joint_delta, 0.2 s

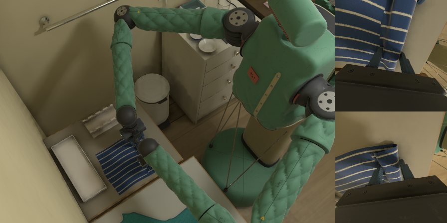R joints 72 55 -92 117 -98 76 -28, 635 -212 818, -10 14 -99, -100 -1 10, 46. L joints 72 25 -91 107 78 -79 -7, 635 -86 818, -10 -14 -99, -99 -1 10, 47. Torso joints 678. Base. Camera 908 455 2224, -29 -44 -85, -84 55 0

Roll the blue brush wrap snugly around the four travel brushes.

R496507500512474485510504 L500502495512473507512504 B500500500
